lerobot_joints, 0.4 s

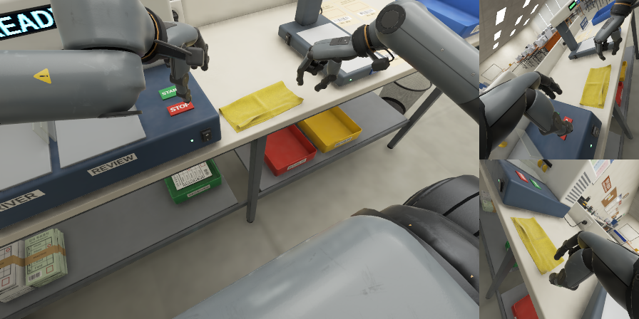R joints -21 73 27 113 100 -60 -30, 483 -442 871, 14 10 -98, 80 57 17, 16, tips 17 23 124, 26 69 125, 6 44 75, -13 40 66. L joints 105 49 -87 124 58 -52 75, 485 -131 991, 13 -12 -98, -75 64 -18, 64, tips 17 -7 123, 27 -87 125, 6 -87 125, -13 -40 67. Torso joints 531. Head -28 56. Camera 113 -33 1274, 49 -26 -83, -47 -88 0
{"right_j1.pos": -20.7, "right_j2.pos": 72.5, "right_j3.pos": 27.2, "right_j4.pos": 113.0, "right_j5.pos": 100.5, "right_j6.pos": -60.2, "right_j7.pos": -30.1, "right_grip.pos": 17, "right_thumb_x.pos": 17.1, "right_thumb_y.pos": 23.5, "right_thumb_z.pos": 123.5, "right_index_x.pos": 25.5, "right_index_y.pos": 69.3, "right_index_z.pos": 125.2, "right_middle_x.pos": 5.6, "right_middle_y.pos": 43.7, "right_middle_z.pos": 74.7, "right_ring_x.pos": -13.1, "right_ring_y.pos": 40.4, "right_ring_z.pos": 66.5, "left_j1.pos": 104.5, "left_j2.pos": 49.2, "left_j3.pos": -86.6, "left_j4.pos": 124.5, "left_j5.pos": 58.4, "left_j6.pos": -52.3, "left_j7.pos": 75.0, "left_grip.pos": 66, "left_thumb_x.pos": 17.2, "left_thumb_y.pos": -6.8, "left_thumb_z.pos": 123.4, "left_index_x.pos": 27.2, "left_index_y.pos": -87.0, "left_index_z.pos": 125.0, "left_middle_x.pos": 5.6, "left_middle_y.pos": -87.0, "left_middle_z.pos": 124.5, "left_ring_x.pos": -13.1, "left_ring_y.pos": -40.0, "left_ring_z.pos": 66.7, "t1.pos": 531.0, "pan.pos": -28.0, "tilt.pos": 55.9}

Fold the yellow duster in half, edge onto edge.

{"right_j1.pos": -20.7, "right_j2.pos": 72.6, "right_j3.pos": 27.2, "right_j4.pos": 112.9, "right_j5.pos": 100.5, "right_j6.pos": -60.2, "right_j7.pos": -30.1, "right_grip.pos": 36, "right_thumb_x.pos": 16.1, "right_thumb_y.pos": 7.0, "right_thumb_z.pos": 124.5, "right_index_x.pos": 27.0, "right_index_y.pos": 87.3, "right_index_z.pos": 124.2, "right_middle_x.pos": 5.6, "right_middle_y.pos": 50.7, "right_middle_z.pos": 89.2, "right_ring_x.pos": -13.1, "right_ring_y.pos": 41.4, "right_ring_z.pos": 74.5, "left_j1.pos": 104.6, "left_j2.pos": 49.0, "left_j3.pos": -86.6, "left_j4.pos": 124.3, "left_j5.pos": 58.6, "left_j6.pos": -52.5, "left_j7.pos": 75.1, "left_grip.pos": 66, "left_thumb_x.pos": 17.1, "left_thumb_y.pos": -6.2, "left_thumb_z.pos": 123.7, "left_index_x.pos": 27.7, "left_index_y.pos": -87.1, "left_index_z.pos": 125.0, "left_middle_x.pos": 5.6, "left_middle_y.pos": -86.7, "left_middle_z.pos": 124.5, "left_ring_x.pos": -13.3, "left_ring_y.pos": -40.9, "left_ring_z.pos": 66.3, "t1.pos": 531.0, "pan.pos": -27.9, "tilt.pos": 55.9}
